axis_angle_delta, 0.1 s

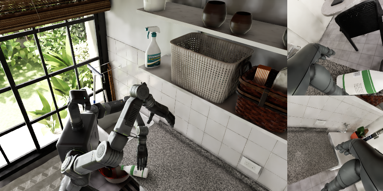R 465 -109 658, 0 0 -100, 100 0 0, 96, tips 15 -12 123, 21 106 124, 4 106 125, -13 107 122, -28 104 102. L 349 39 146, -5 -7 -100, -4 100 -7, 96, tips 15 12 123, 21 -104 125, 4 -107 126, -13 -106 122, -27 -101 104. Camera 391 -943 1412, -1 82 -58, 100 1 0

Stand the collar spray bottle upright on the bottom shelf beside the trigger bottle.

right position: 0.0 0.0 0.0; rotation: 0.35 -0.93 -0.07 0.1
left position: -2.0 1.1 0.7; rotation: 0.25 -0.19 -0.95 11.0; thumb: 0.0 0.0 0.0; index: 0.0 -0.2 0.0; middle: 0.0 0.0 0.0; ring: 0.0 0.0 0.0; little: -0.1 -0.3 -0.1
